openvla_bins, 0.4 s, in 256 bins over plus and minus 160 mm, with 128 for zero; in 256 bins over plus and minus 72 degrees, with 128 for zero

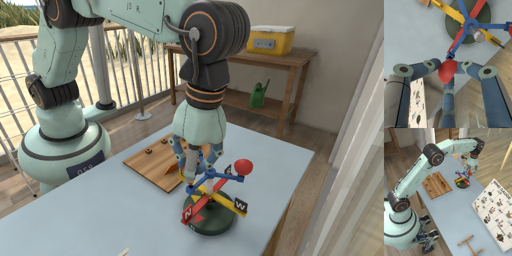R 0 81 419, -12 83 55, 75 44 -49, 18, tips 0 -22 146, 11 9 143, -12 9 143. Base. Camera 1240, -2 -86 -51

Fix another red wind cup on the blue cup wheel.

128 134 132 128 128 128 7 128 128 128 128 128 128 128 128 128 128 128 128
